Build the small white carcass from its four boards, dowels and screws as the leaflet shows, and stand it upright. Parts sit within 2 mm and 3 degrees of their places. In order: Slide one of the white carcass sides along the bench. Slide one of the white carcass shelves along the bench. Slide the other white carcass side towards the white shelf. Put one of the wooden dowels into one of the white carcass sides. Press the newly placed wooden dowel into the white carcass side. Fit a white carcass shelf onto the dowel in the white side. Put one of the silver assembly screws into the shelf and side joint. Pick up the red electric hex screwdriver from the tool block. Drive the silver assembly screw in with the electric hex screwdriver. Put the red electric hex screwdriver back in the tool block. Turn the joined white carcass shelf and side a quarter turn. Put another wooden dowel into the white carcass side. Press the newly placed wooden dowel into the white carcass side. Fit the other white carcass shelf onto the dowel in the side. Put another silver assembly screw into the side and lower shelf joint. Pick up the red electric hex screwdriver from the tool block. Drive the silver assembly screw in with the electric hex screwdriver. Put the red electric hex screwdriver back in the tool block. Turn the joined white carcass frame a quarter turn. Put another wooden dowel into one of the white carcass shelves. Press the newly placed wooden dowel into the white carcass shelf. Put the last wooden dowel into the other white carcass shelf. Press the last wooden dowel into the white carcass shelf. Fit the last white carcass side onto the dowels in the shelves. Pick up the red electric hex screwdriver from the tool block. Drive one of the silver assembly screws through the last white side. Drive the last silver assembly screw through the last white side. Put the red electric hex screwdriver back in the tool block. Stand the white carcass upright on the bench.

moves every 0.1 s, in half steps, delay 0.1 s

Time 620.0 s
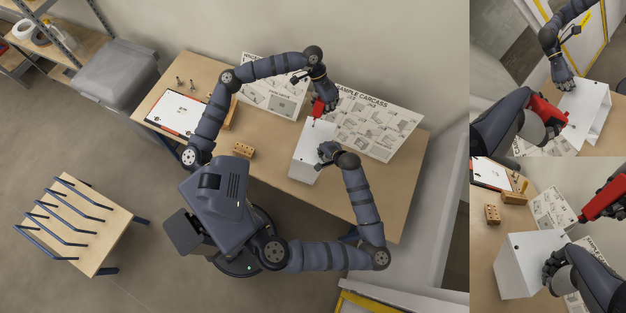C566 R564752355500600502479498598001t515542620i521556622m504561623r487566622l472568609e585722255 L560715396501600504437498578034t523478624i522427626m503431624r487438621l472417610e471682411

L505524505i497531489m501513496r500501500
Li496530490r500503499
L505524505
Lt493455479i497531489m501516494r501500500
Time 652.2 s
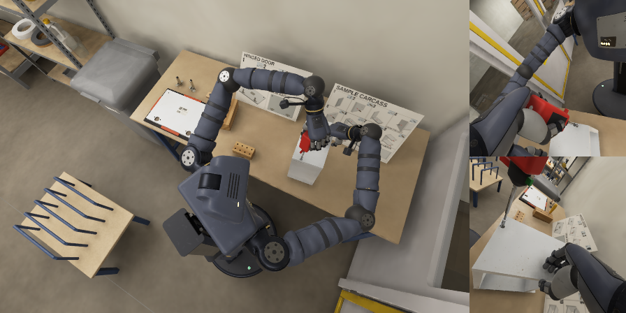C566 R575751374498600503428497569021t515529624i521565625m504564625r487566622l472568609e580722285 L543711355500600504478496597030t533475623i518426626m503434624r488438621l472417610e471677408

L505518507
L505518507
L507518508
L507518508
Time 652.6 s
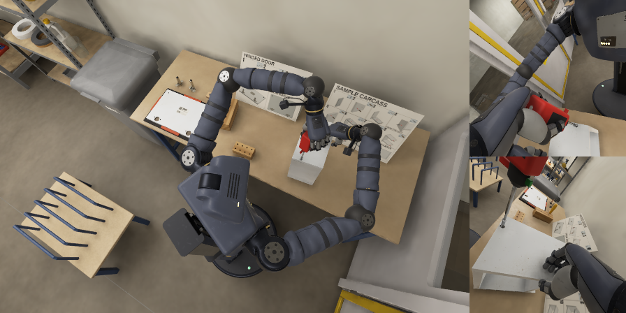C566 R575751374498600503428497569021t515529624i521565625m504565625r487566622l472568609e580722285 L543711355500600504478496597030t533475623i518426626m503434624r488438621l472417610e471677408

L507518508
L507518508
L505518507
L505518507
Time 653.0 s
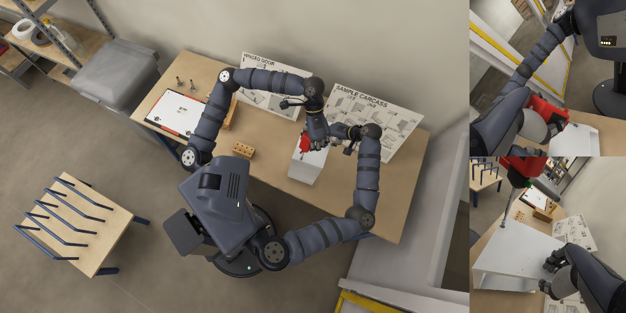C566 R575751374498600503428497569021t515529624i521565625m504565625r487566622l472568609e580722285 L544712355500600504478496597030t533475623i518426626m503434624r488438621l472417610e471677408

L507518508
L507518508
L505520507t489456479m501509496
hold
